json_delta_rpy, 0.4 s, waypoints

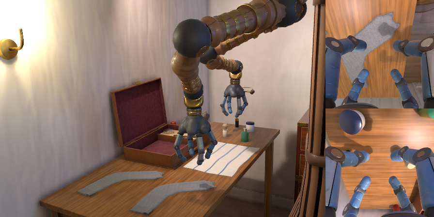R 420 -482 908, 5 -1 -100, 80 60 4, 67, tips 0 -43 179, 43 0 179, 0 44 179, -43 0 179. L 406 301 929, 0 0 -100, -82 -58 0, 80, tips 0 50 179, 49 0 179, 0 -49 179, -49 0 179. Base. Camera -35 1590 1484, 40 -88 -25, -92 -40 -5

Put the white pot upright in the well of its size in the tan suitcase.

{"right": {"position": {"x": -91.2, "y": -56.2, "z": -12.2}, "rotation": {"roll": 0.3, "pitch": 3.1, "yaw": -0.3}, "thumb": {"thumb_x": 0.0, "thumb_y": -0.1, "thumb_z": 0.0}, "index": {"index_x": -0.1, "index_y": 0.0, "index_z": 0.1}, "middle": {"middle_x": 0.1, "middle_y": -0.2, "middle_z": -0.1}, "ring": {"ring_x": 0.1, "ring_y": 0.0, "ring_z": 0.0}}, "left": {"position": {"x": 0.0, "y": -0.1, "z": 0.0}, "thumb": {"thumb_x": 0.0, "thumb_y": 0.0, "thumb_z": 0.4}, "index": {"index_x": 0.3, "index_y": 0.0, "index_z": 0.1}, "middle": {"middle_x": 0.0, "middle_y": 0.5, "middle_z": 0.0}, "ring": {"ring_x": 0.5, "ring_y": -0.2, "ring_z": 0.1}}, "base": {"forward": -0.1, "left": -0.1, "turn_left": 0.0}}
